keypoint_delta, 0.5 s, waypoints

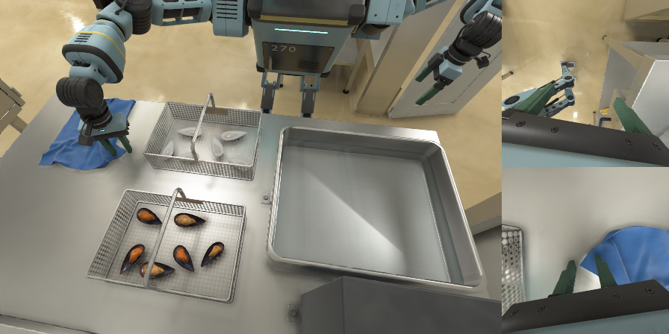R -405 600 433, 2 100 -9, -97 -1 -25, 35. L 560 558 645, -20 98 7, -33 -1 -94, 110. Camera 1514, -1 85 52, 100 1 0

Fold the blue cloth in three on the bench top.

R495500499489500497511500502 L500501500500499500500499500
